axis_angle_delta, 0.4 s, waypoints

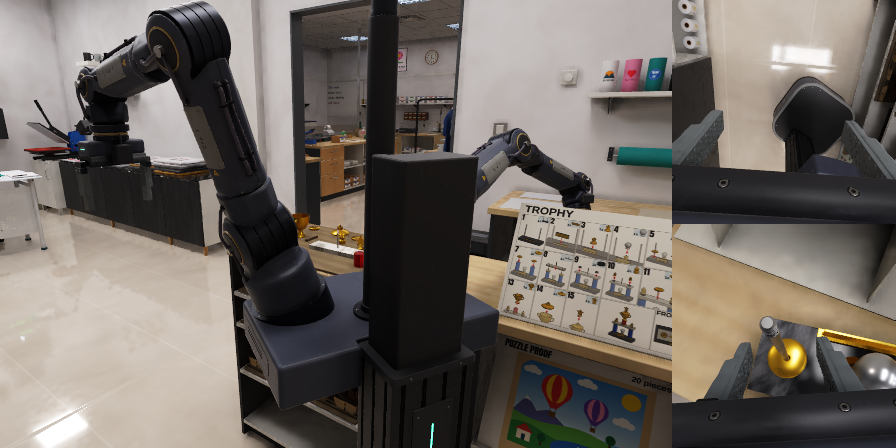R 36 -727 959, -50 30 -81, 52 85 -1, 58. L 277 439 1184, 0 0 -100, 50 -86 0, 110. Base. Camera -664 378 1361, 88 -40 -27, -42 -91 0

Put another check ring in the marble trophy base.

right position: -0.1 0.0 13.2; rotation: 0.58 0.74 -0.33 0.1
left position: 0.0 0.0 0.0; rotation: -0.98 0.19 -0.04 0.1
base: 0.0 0.0 0.0
